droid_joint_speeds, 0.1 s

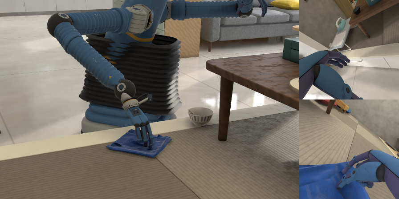R joints 107 112 -102 93 57 -24 62, 467 -1006 20, 23 -1 -97, 61 -78 15, 10, tips 16 22 144, 23 60 142, 6 34 81, -9 31 71. L joints 120 21 -58 113 62 -116 76, 703 -28 426, 0 0 -100, -100 0 0, 116, tips 15 27 139, 23 -111 142, 6 -111 142, -10 -112 137. Torso joints 9. Camera 992 -2520 749, -31 90 -32, 94 33 2

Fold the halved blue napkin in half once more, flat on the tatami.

[-0.39, -0.12, 0.31, -0.20, 1.04, -0.16, -0.73, 0.90, 0.000, 0.000, 0.000, 0.000, 0.000, 0.000, 0.000, 0.000, 0.000, 0.000, 0.000, 0.000, 0.00, 0.00, 0.00, 0.00, 0.00, 0.00, 0.00, 0.00, 0.000, 0.000, 0.000, 0.000, 0.000, 0.000, 0.000, 0.000, 0.000, 0.000, 0.000, 0.000, 0.000]
